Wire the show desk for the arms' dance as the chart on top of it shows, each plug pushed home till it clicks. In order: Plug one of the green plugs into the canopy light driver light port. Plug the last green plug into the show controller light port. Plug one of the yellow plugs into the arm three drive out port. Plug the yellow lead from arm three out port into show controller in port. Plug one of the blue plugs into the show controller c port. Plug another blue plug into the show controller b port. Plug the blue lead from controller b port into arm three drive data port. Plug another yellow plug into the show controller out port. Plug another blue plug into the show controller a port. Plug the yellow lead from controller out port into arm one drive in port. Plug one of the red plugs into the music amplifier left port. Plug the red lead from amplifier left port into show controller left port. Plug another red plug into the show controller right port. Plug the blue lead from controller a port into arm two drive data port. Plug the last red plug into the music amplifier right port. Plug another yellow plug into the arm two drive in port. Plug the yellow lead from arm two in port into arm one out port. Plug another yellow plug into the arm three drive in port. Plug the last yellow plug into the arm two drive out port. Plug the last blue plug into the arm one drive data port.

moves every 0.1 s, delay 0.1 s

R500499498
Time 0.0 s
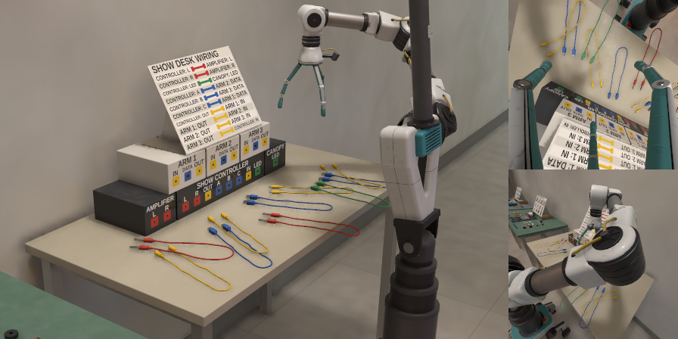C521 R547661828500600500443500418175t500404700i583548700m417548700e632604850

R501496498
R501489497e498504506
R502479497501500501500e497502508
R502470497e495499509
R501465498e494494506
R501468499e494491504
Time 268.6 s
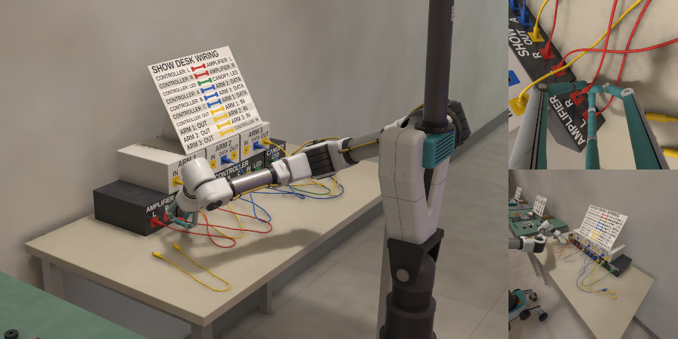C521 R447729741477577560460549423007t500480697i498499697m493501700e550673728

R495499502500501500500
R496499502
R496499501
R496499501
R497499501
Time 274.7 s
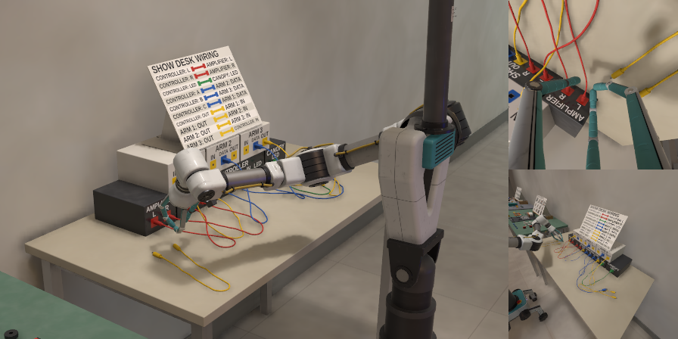C521 R445723718478584550425518436020t500464699i506503699m494503699e545677716

R501505472496507505500e497505486
R500502482498504502500
R501501490
hold
hold
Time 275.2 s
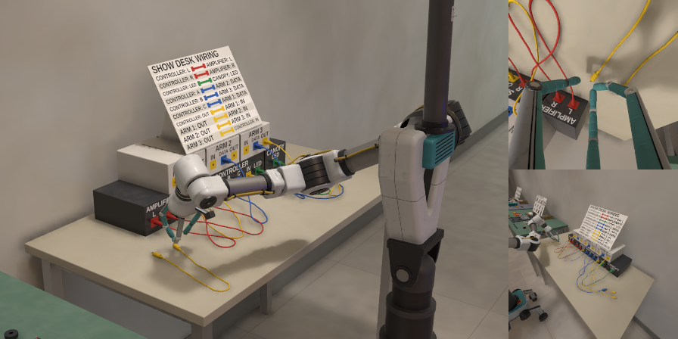C521 R446725709478585548419511442020t500464699i506503699m494503699e544678712

hold
R500499499
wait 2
R500505499
R500511499500500501500
R500517500
R500519500500501501500
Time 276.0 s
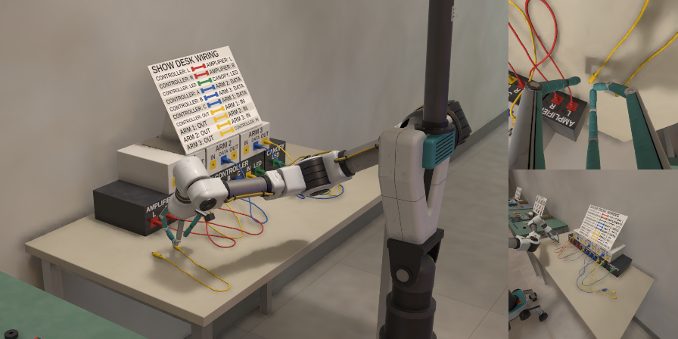C521 R446727709477585547419511442020t500464699i506503699m494503699e544679711

R500518500
R500517499
R500513499
R500511499
hold
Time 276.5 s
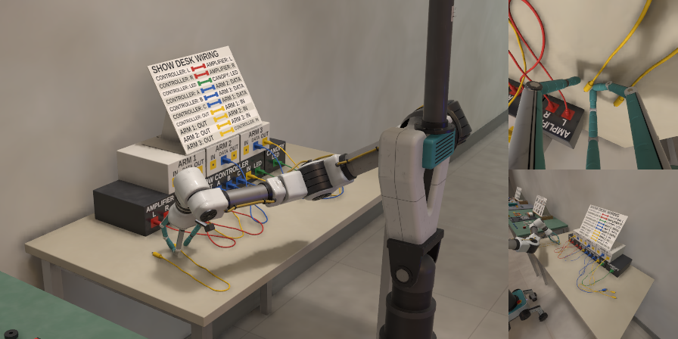C521 R445734709477585547418510443019t500464699i503502698m493503700e546682710

Ri504502503
Ri507504504
Ri509506505
Ri511507505
Ri513509505
Rt500504501i500500502m506498500
hold
Rt500505500
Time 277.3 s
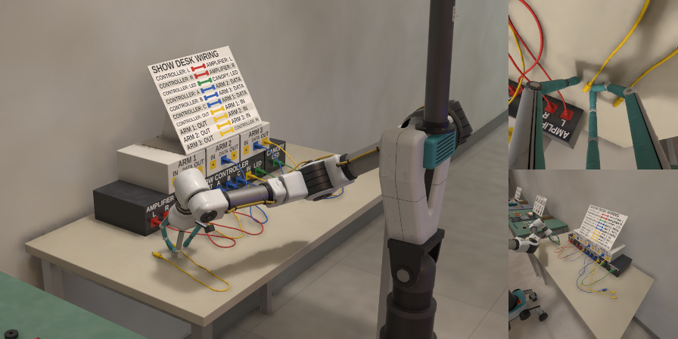C521 R445735709477585547419510443016t500467700i501500698m493504701e546682710

Rt500506499
Rt500506499
R502504501t500505500
R502505501t500504500
R501506501t500504500
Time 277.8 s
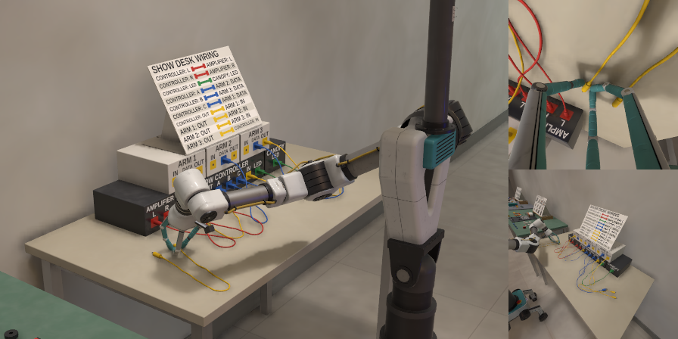C521 R445735709477585547419510443010t500475699i500499698m492503702e546682710

R501506501t500505499i495498498m512494495
Rt500516495i482490491m526486487
Rt500527490i470483482m538479478
Rt500529489i467482479m541479475
Rt500527490
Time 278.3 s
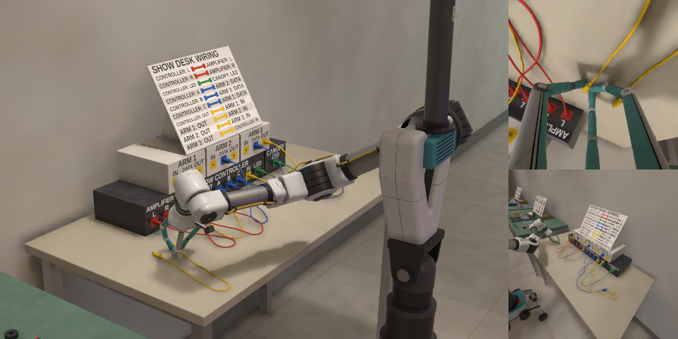C521 R445735709477585548419510443007t500479697i498499697m492500700e546682710

R502504501
R502500501t500525491
R502494501
R502485502
R503475504
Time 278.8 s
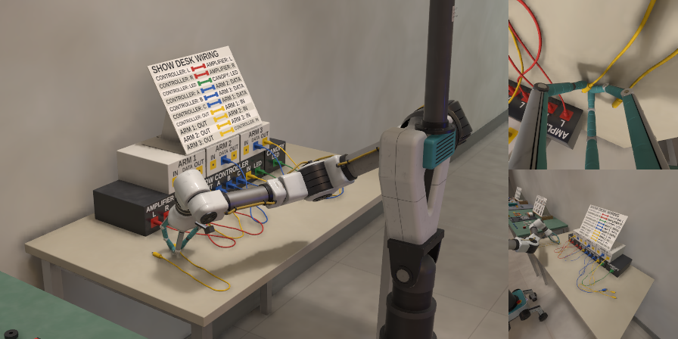C521 R445735709477585547419510443007t500480697i498499697m492500700e546682710

R506467508500498500500t500518495i477486487m534485483
R511463516500496500500t500516495i478487488m532486484
R516460526500495500500e511491535
R520459535500494500500
R523458539501493500500
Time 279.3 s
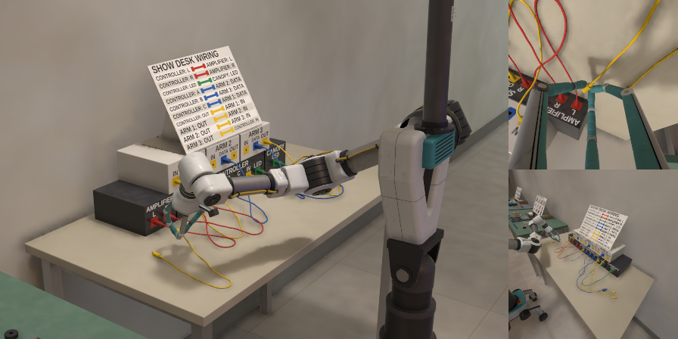C521 R449721715475585546421510439007t500479697i498499697m492500700e549679721

R524459541501492499500
R525458542501491499500
R525459542500490499500
R526465545500490500500
R528475548500490500500
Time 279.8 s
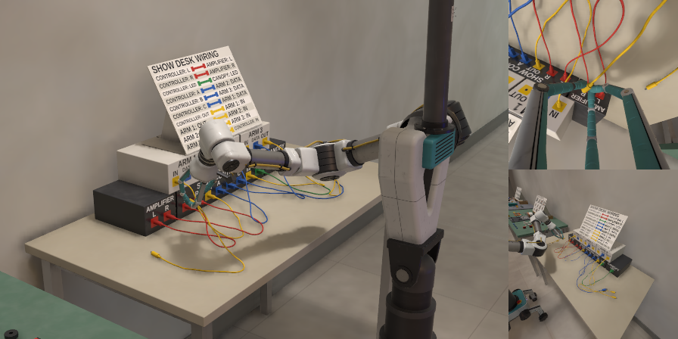C521 R458705732469585543429510430007t500479697i498499697m492500700e559675739

R530485552501490500500
R531492553501490500500
R531496554501490500500
R531499554501490500500
R531500554500491500500e552494532
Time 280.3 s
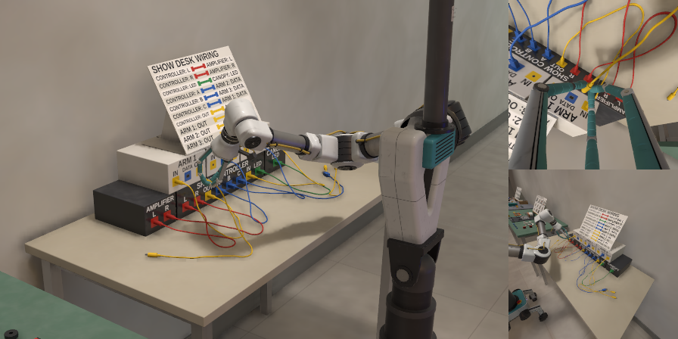C521 R469700754463584539440510421007t500479697i498499697m492500700e578674755

R532502554500491500500e553493529
R530503553500492500500e550492525
R528503550501492500500
R522503545501494500500
R514503539501495500500
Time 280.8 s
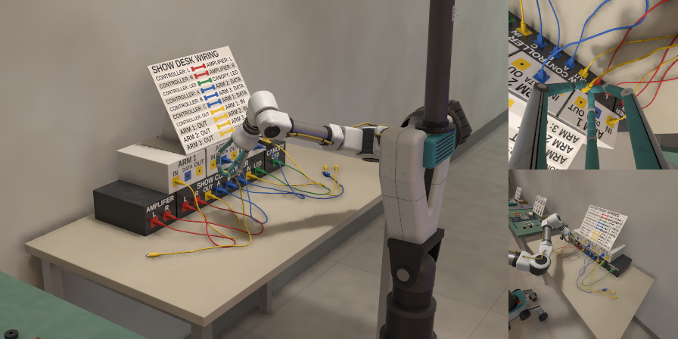C521 R481701776459584534450511414007t500479697i498499697m492500700e597671765

R504503530500497500500
R496503521500498500500
R492502512
hold
hold
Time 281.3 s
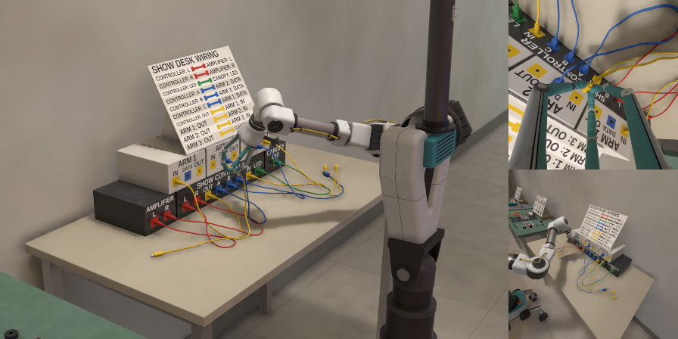C521 R482703787457584533454511412007t500479697i498499697m492500700e599670766

hold
hold
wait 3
R497499500
R493499502
R489498505500499499500
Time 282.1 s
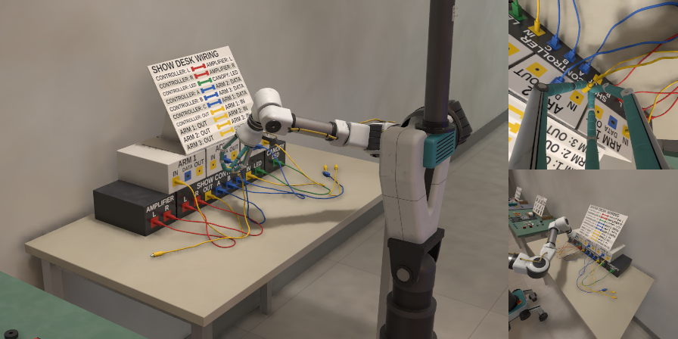C521 R480703788457584533454511412007t500479697i498499697m492500700e598670766

R487498506
R487497507500499498500
R488498506
R490498505
R492498504500500500500
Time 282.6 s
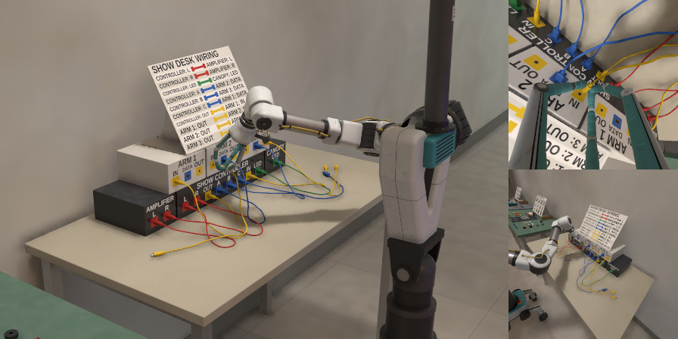C521 R475703791459585532455511412007t500479697i498499697m492500700e592668765

R494498503
R495499502
R495499502
R495498502
R495498502
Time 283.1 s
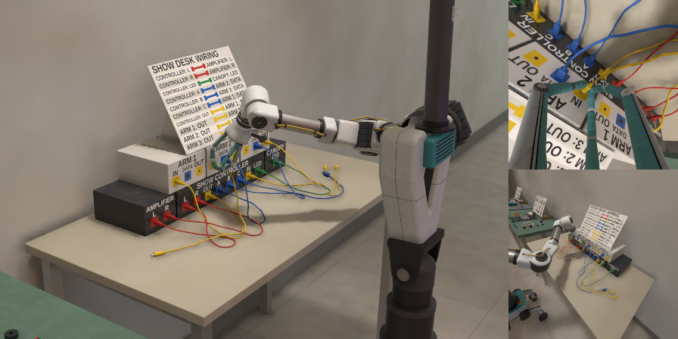C521 R473703792459585532455511412007t500480697i498499697m492500700e590667764

R495498502t500520494i474485485m535484481
R494498502t500523492i471483482m538482478
R493497503t500526491i468481480m542481476
R493497503
R492498504
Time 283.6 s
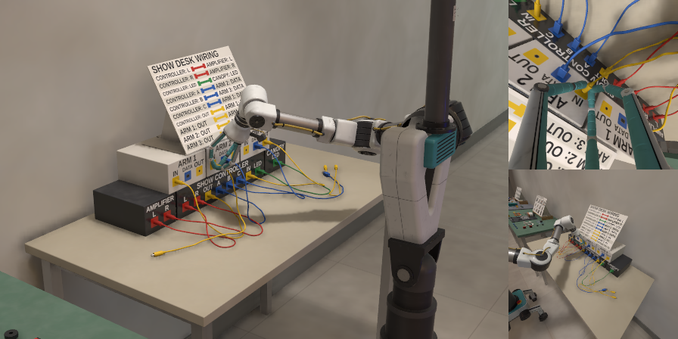C521 R472703793459586532454511412006t500480697i499499697m493500700e589667764

R491498504
R491498505
R492498504
R491498504
R491499504
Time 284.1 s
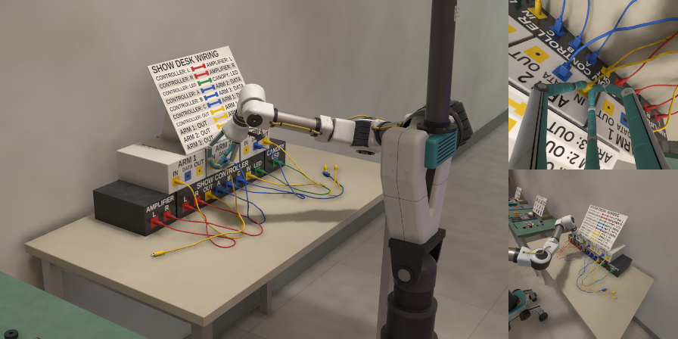C521 R471703794460586532454511412004t500480697i500499698m495500700e587666763

R492499504i466481479
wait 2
R495499501m538480476
R498499500
R500500498
R501499497
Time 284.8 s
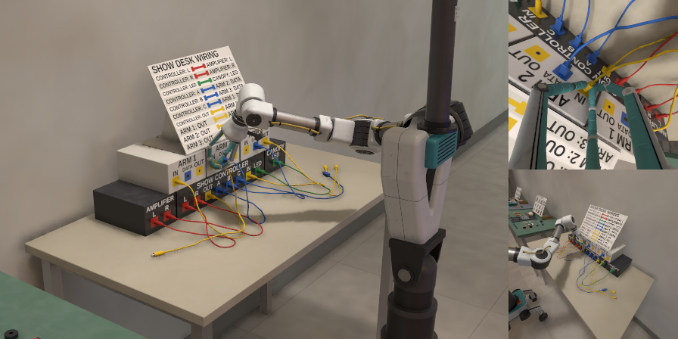C521 R470703794459586532454511412004t500480697i501499697m496500700e587666763

R501499497
hold
hold
hold
Rt500488500i505504502m499504499
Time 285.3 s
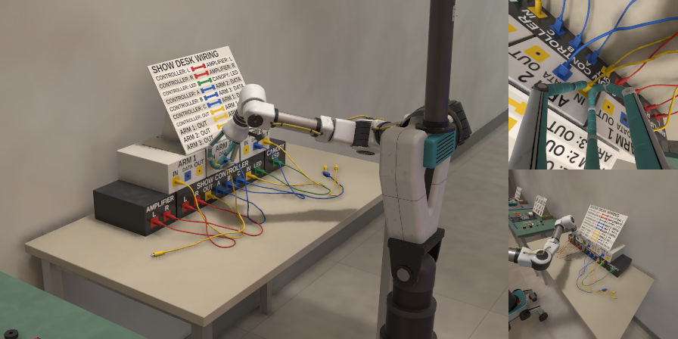C521 R471703794459585532455511412004t500480697i501499697m495499700e588667764

R500499498t500489500
Rt500488500m500503499
Rt500491501
Rt500495502
Rt500499502
